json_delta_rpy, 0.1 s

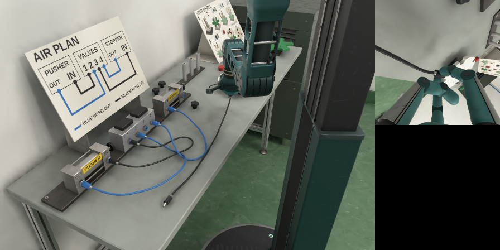R 126 -379 896, -5 -61 -79, -7 -79 61, 22, tips 0 29 105, 12 7 150, -12 7 150. Base. Camera 210 793 1534, 7 -83 -56, -100 -6 -3

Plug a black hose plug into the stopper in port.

{"arm": {"position": {"x": 12.5, "y": -0.8, "z": 2.6}, "rotation": {"roll": 0.1, "pitch": 0.0, "yaw": 7.2}, "grip": 0.05}}
